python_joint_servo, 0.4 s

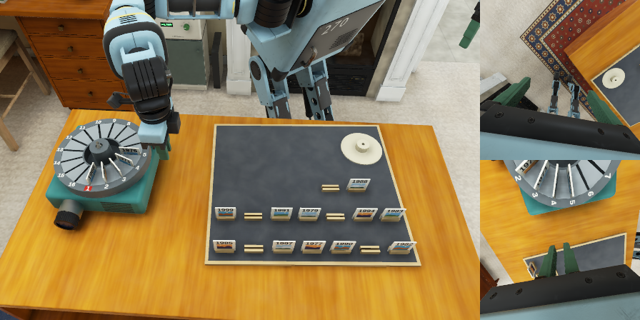R joints 98 118 -73 103 -82 92 -67, 218 -661 180, 0 0 -100, -80 60 1, 15. L joints 125 37 -74 113 108 -106 81, 407 145 284, 0 0 -100, 0 -100 0, 110. Torso joints 437. Base. Camera 736 -804 818, -50 34 -80, 56 83 0
right.servo_j([1.709, 2.066, -1.273, 1.800, -1.431, 1.608, -1.167])
right.gripper.move(0.015)
left.servo_j([2.179, 0.643, -1.299, 1.979, 1.887, -1.858, 1.406])
left.gripper.move(0.110)
torso.move(0.437)
base.move(0.000, 0.000, 0.000)

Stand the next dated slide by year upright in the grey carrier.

right.servo_j([1.709, 1.860, -1.239, 1.820, -1.478, 1.635, -0.962])
right.gripper.move(0.019)
left.servo_j([2.167, 0.645, -1.306, 1.981, 1.879, -1.851, 1.402])
torso.move(0.440)
